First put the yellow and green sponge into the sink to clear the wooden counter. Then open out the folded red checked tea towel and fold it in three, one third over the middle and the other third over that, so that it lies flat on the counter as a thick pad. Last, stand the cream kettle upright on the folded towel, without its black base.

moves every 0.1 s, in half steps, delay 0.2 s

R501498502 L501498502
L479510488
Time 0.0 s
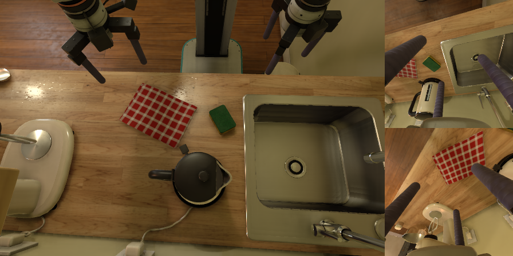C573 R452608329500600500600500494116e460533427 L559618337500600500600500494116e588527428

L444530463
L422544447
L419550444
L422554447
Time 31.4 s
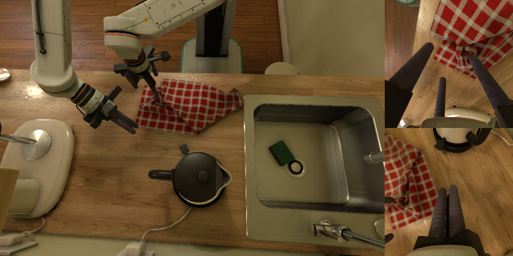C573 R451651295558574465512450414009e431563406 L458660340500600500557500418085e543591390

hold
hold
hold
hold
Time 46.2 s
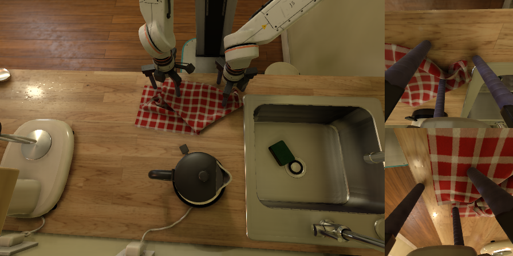C573 R475674347498600496562498422097e485540419 L532674337499600498599501515095e607570388

R511500488498500501476e498508486 L494500487500500500490
R510500491e496508487 L494500487500500500490
R510502491500500500490e502512487 L494500487500500500490
R511500488500500500490e506514487 L494500487500500500490
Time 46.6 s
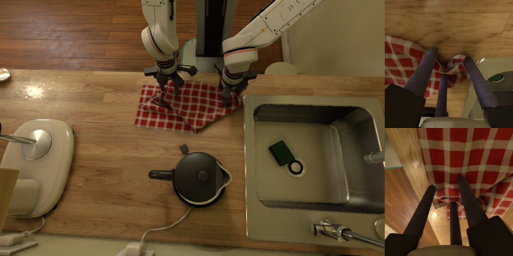C573 R477674344498600495562497422053e485541418 L530674334499600498599501515056e605571386

R509500489503500501490e506514486 L494500487500500500490
R511500488503500501490 L494500487500500500490
R510500491504500499490 L493500485502500499490
R510500491505500496490 L494498487502500499490
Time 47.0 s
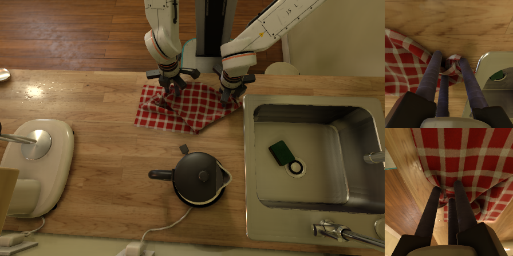C573 R480673341497600496563498422033e486542416 L529674330499600498599501515036e603572385

R510502491505500496490 L494500487502500499490
R508500493502500499490 L497500490499500498490
R503500497500500500493e492510488 L499500496499500498490
R503500501500500500494e488508489 L500500500500500500492
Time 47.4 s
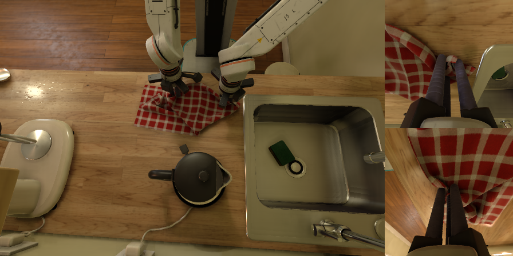C573 R482673338499600498563499422013e486544414 L528674327500600499599501515016e601573384

R501502502502500499495 L501500502500500500493
R501500502500500500495 L501500502500500500495
R501500502500500500495 L501500502500500500495
L501500502500500500495
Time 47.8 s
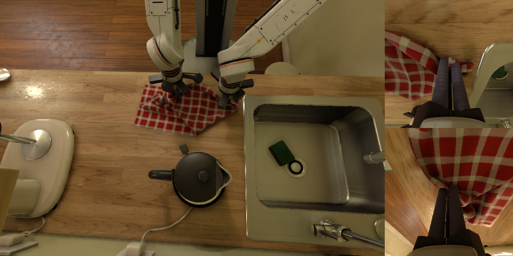C573 R482673338499600498563499422009e484544414 L528674327500600499599501515009e600574384

hold
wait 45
R497496503500500500536
R495488504500504500540
R491474505502524499540
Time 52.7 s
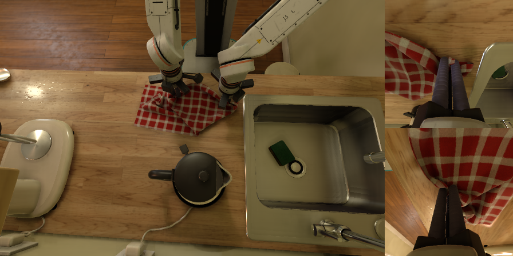C573 R482673338499600499563499422009e484544414 L528674327500600499599501515009e600574384

R490462507501546497540e501492510
R492466507499558498534e507494510
R494478506500566500500e522502503
R495484504502568499500e521504500
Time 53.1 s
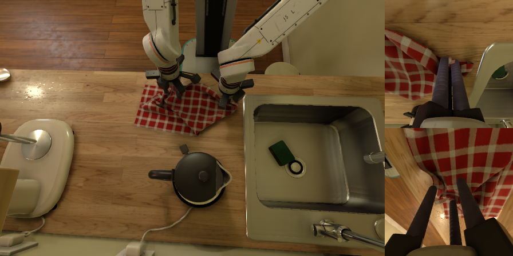C573 R480668339500600499542499409050e485542417 L528674327500600499599501515009e600574384

R499490503500570500500e510504497
R503498503500570500500e500504494
R505500503500566500500e499506492
R504500501500544500500
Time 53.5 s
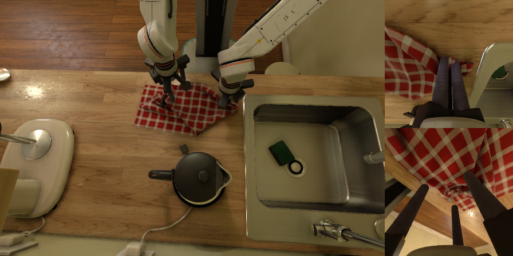C573 R479665339500600500490500401082e488541418 L528674327500600499599501515009e600573384

R503498501500516500500
hold
R499498503500500500500
hold
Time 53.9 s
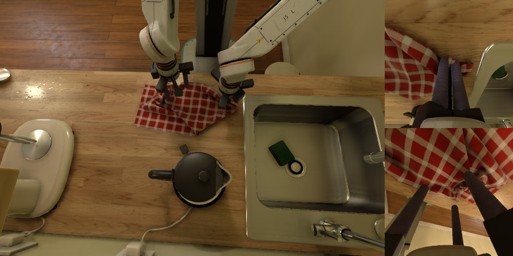C573 R480665339500600500464500407082e489541418 L528674327500600499599501515009e600573384

hold
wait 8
R498502513498472501512e456490500
R495504525496446501524e437482506
R494504527494438500500
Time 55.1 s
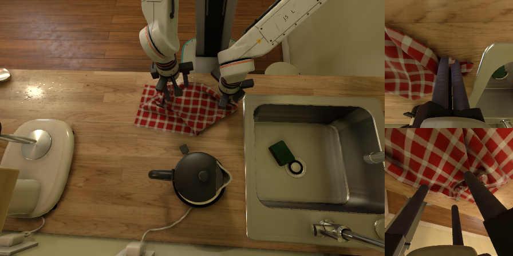C573 R480665340500600500467500406082e485540418 L528674327500600499599501515009e600573384

R496506527496442499500
R499522517498464501500
R500538506
R501536502 L501500502
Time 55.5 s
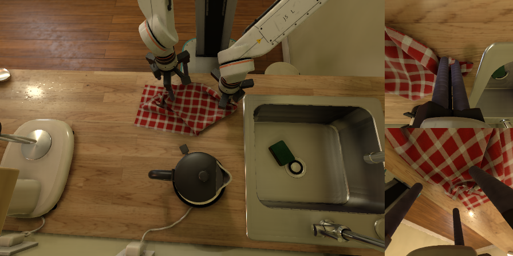C573 R479667345501600496510496401106e477537420 L528674327500600499599500515009e600574384

R500522500500502500484
R500508494
R502500487497500499467
R501500483
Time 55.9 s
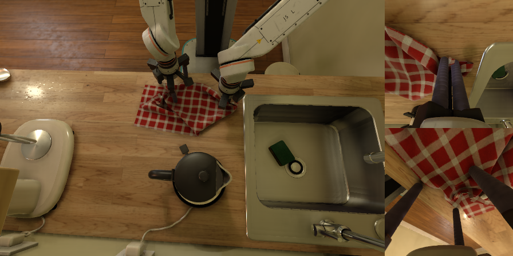C573 R479674345500600497512497401106e477540417 L528674327500600499599501515009e600574384

R503500482498500501490
R503500482500500500490
R501498485502500499490
R501498485502500499490
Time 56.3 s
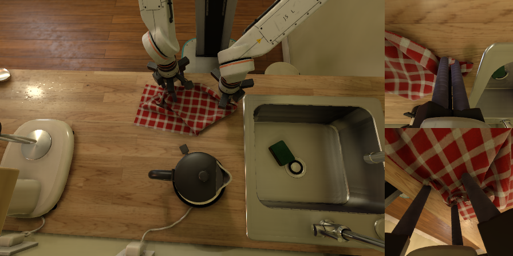C573 R479674341500600496512496401075e477542415 L528674327500600499599501515009e600574384

R501498485503500501490
R503498484503500501490
R503498484503500501490
R503498484502500499490
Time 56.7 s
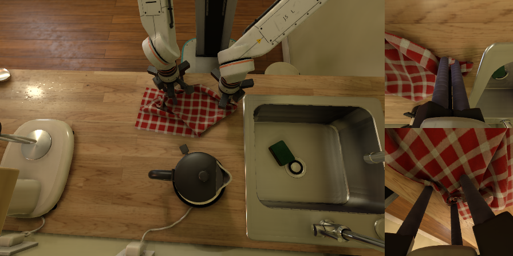C573 R480674337500600498512498401062e478544412 L528674327500600499599500515009e600574384

R501498485500500500490
R501500489500500500490
R501500496500500500490
R500498500500500500490
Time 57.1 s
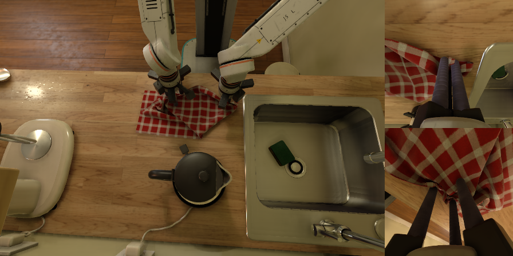C573 R480674333500600499512499401044e478546410 L528674327500600499599501515009e600573384

R501500502500500500490
R501500502500500500490
R501500502500500500490
R499500503500500500490
